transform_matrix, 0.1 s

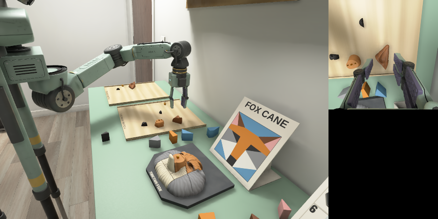R 709 -165 948, 0 0 -100, 95 -31 0, 46. Base. Camera 216 -781 1311, 50 74 -45, 83 -55 2
matrix: 0.315 0.949 0.002 0.709 0.949 -0.315 -0.003 -0.165 -0.002 0.003 -1.000 0.948; gripper: 0.046
base: 0.000 0.000 0.000

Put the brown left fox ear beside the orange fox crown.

matrix: 0.298 0.954 0.000 0.712 0.954 -0.298 0.005 -0.158 0.005 -0.002 -1.000 0.928
